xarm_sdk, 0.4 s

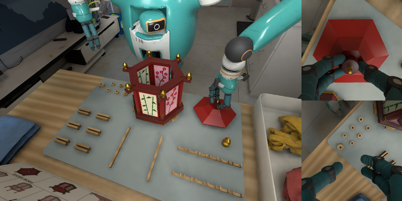R 327 -168 1048, 3 2 -100, 65 76 3, 30, tips 0 -24 145, 12 23 146, -12 23 147. L 335 353 859, 0 0 -100, 86 50 0, 18, tips 0 18 145, 12 -18 147, -12 -17 146. Base. Camera 796 265 1340, -62 -27 -74, -33 94 -7
right.set_servo_cartesian([326.6, -167.9, 1047.6, 178.0, 0.6, 139.5])
right.set_gripper_position(202)
right.move_thumb(0.0, -24.0, 145.4)
right.move_index(11.5, 22.9, 146.4)
right.move_middle(-11.5, 23.2, 146.7)
left.set_servo_cartesian([335.4, 352.7, 858.6, -179.9, 0.0, 120.1])
left.set_gripper_position(124)
left.move_thumb(0.0, 17.6, 145.4)
left.move_index(11.5, -18.4, 146.9)
left.move_middle(-11.5, -17.3, 146.3)
base.move(0.0, 0.0, 0.0)

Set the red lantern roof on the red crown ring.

right.move_thumb(0.0, -23.2, 145.4)
right.move_index(11.5, 22.6, 146.3)
right.move_middle(-11.5, 23.7, 146.5)
left.set_servo_cartesian([336.0, 357.0, 879.8, -179.9, 0.0, 120.1])
left.set_gripper_position(24)
left.move_thumb(0.0, 2.6, 139.5)
left.move_index(11.5, -5.4, 142.6)
left.move_middle(-11.5, -7.2, 142.4)
base.move(0.1, 0.0, 0.0)
